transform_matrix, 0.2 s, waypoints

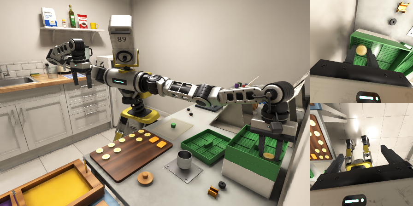R 281 -111 262, 0 0 -100, 0 -100 0, 110. L 231 782 142, 2 10 -99, -19 -98 -10, 32. Base. Camera 809 716 486, -78 -52 -35, -55 83 0
right matrix: 1.000 -0.001 0.000 0.281 -0.001 -1.000 0.001 -0.111 0.000 -0.001 -1.000 0.262; gripper: 0.110
left matrix: 0.982 -0.187 0.016 0.231 -0.187 -0.977 0.103 0.782 -0.003 -0.104 -0.995 0.142; gripper: 0.032
base: 0.000 0.000 0.000

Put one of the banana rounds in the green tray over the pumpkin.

right matrix: 1.000 0.000 0.000 0.281 0.000 -1.000 0.000 -0.111 0.000 0.000 -1.000 0.262
left matrix: 0.982 -0.186 0.017 0.231 -0.187 -0.977 0.103 0.783 -0.002 -0.104 -0.995 0.135; gripper: 0.027
